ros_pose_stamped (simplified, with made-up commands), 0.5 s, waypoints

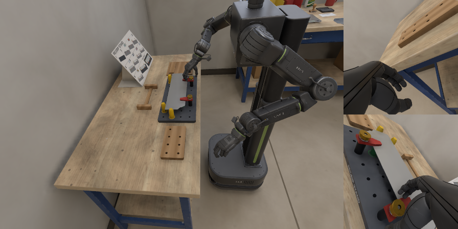R 348 -100 935, 0 0 -100, 86 52 0, 61, tips 12 3 104, 20 76 105, 5 76 105, -8 34 55, -18 33 50. L 193 423 848, 15 9 -99, -85 -50 -17, 22, tips 13 -22 104, 20 -57 105, 5 -57 105, -8 -34 55, -18 -33 50. Base. Camera 278 945 1593, 16 -72 -68, -99 -12 -11
right_pose: {position: {x: 0.3483, y: -0.1003, z: 0.9354}, orientation: {x: 0.491, y: 0.871, z: 0.000, w: 0.000}}
right_gripper: {position: 0.0608}
right_thumb: {thumb_x: 0.0121, thumb_y: 0.0025, thumb_z: 0.1043}
right_index: {index_x: 0.0202, index_y: 0.0758, index_z: 0.1054}
right_middle: {middle_x: 0.0052, middle_y: 0.0759, middle_z: 0.1054}
right_ring: {ring_x: -0.0083, ring_y: 0.0343, ring_z: 0.0547}
right_little: {little_x: -0.0182, little_y: 0.0325, little_z: 0.0499}
left_pose: {position: {x: 0.1926, y: 0.4228, z: 0.8476}, orientation: {x: -0.864, y: 0.496, z: -0.040, w: 0.076}}
left_gripper: {position: 0.0220}
left_thumb: {thumb_x: 0.0127, thumb_y: -0.0222, thumb_z: 0.1045}
left_index: {index_x: 0.0195, index_y: -0.0566, index_z: 0.1053}
left_middle: {middle_x: 0.0053, middle_y: -0.0570, middle_z: 0.1054}
left_ring: {ring_x: -0.0085, ring_y: -0.0341, ring_z: 0.0553}
left_little: {little_x: -0.0181, little_y: -0.0330, little_z: 0.0499}
base: {forward: 0.0000, left: 0.0000, turn_left: 0.000}

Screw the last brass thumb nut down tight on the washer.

right_pose: {position: {x: 0.3512, y: -0.1352, z: 0.9879}, orientation: {x: 0.370, y: 0.929, z: -0.006, w: 0.000}}
right_gripper: {position: 0.0612}
right_thumb: {thumb_x: 0.0115, thumb_y: 0.0024, thumb_z: 0.1045}
right_index: {index_x: 0.0201, index_y: 0.0765, index_z: 0.1052}
right_middle: {middle_x: 0.0052, middle_y: 0.0761, middle_z: 0.1055}
right_ring: {ring_x: -0.0083, ring_y: 0.0333, ring_z: 0.0557}
right_little: {little_x: -0.0178, little_y: 0.0326, little_z: 0.0495}
left_pose: {position: {x: 0.1927, y: 0.4228, z: 0.8476}, orientation: {x: -0.864, y: 0.496, z: -0.040, w: 0.076}}
left_gripper: {position: 0.0217}
left_thumb: {thumb_x: 0.0130, thumb_y: -0.0225, thumb_z: 0.1046}
left_index: {index_x: 0.0195, index_y: -0.0560, index_z: 0.1051}
left_middle: {middle_x: 0.0053, middle_y: -0.0571, middle_z: 0.1057}
left_ring: {ring_x: -0.0085, ring_y: -0.0341, ring_z: 0.0555}
left_little: {little_x: -0.0176, little_y: -0.0330, little_z: 0.0493}
